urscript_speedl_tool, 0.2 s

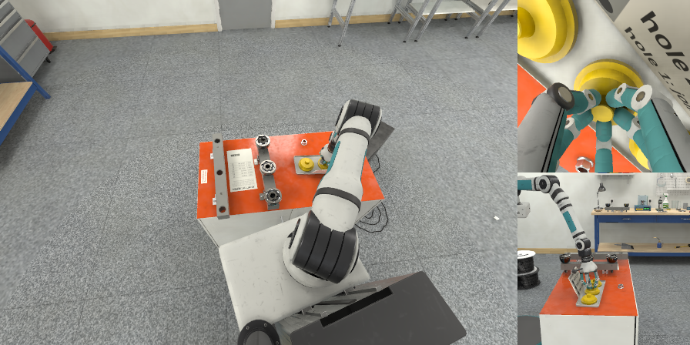R 386 1015 701, 9 97 20, -99 7 10, 21, tips 0 -19 147, 17 -6 147, 10 15 147, -11 15 147, -19 -6 148. Base. Camera 1062, 0 85 52, 100 0 0

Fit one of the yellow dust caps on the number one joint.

speedl(in_tool([0.002, 0.001, 0.004, 0.00, 0.00, 0.00]), a=5)
rq_move(250)
set_thumb([0.000, 0.102, -0.059])
set_index([-0.129, 0.043, -0.091])
set_middle([-0.085, -0.109, -0.091])
set_ring([0.083, -0.113, -0.094])
set_little([0.131, 0.042, -0.094])
set_base([0.000, 0.000, 0.00])
